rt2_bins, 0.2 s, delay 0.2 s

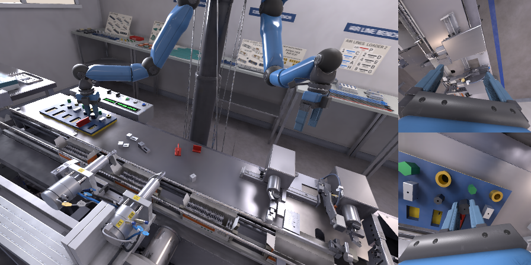R 186 -687 943, 0 4 -100, 11 99 4, 25. L 661 162 1185, 21 -2 -98, -38 92 -10, 94. Base. Camera 1151 -387 1523, -78 24 -58, 20 97 12

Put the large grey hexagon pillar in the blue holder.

0 128 128 128 128 128 128 255 128 128 128 128 128 128 0 128 128 128
